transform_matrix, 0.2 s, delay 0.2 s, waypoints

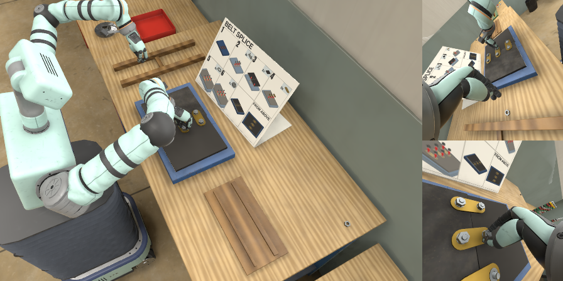R 517 -35 910, 0 0 -100, 70 -72 0, 6, tips 13 26 104, 13 51 105, 5 38 53. L 471 271 1004, -1 1 -100, -42 91 1, 0, tips 11 -49 99, 17 -33 102, 4 -37 102. Base. Camera 290 -717 1887, 25 50 -83, 90 -44 0
right matrix: 0.717 0.697 0.003 0.517 0.697 -0.717 0.002 -0.035 0.004 0.000 -1.000 0.910; gripper: 0.006; thumb: 0.013 0.026 0.104; index: 0.013 0.051 0.105; middle: 0.005 0.038 0.053
left matrix: -0.907 -0.421 -0.011 0.471 -0.421 0.907 0.007 0.271 0.007 0.012 -1.000 1.004; gripper: 0.000; thumb: 0.011 -0.049 0.099; index: 0.017 -0.033 0.102; middle: 0.004 -0.037 0.102
base: 0.000 0.000 0.000

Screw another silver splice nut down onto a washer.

right matrix: 0.715 0.699 0.003 0.518 0.699 -0.715 0.000 -0.035 0.002 0.002 -1.000 0.911; gripper: 0.011; thumb: 0.013 0.022 0.105; index: 0.013 0.055 0.106
left matrix: -0.903 -0.429 -0.012 0.470 -0.429 0.903 0.004 0.271 0.009 0.009 -1.000 1.004; thumb: 0.014 -0.049 0.098; index: 0.016 -0.031 0.101
base: 0.000 0.000 0.001
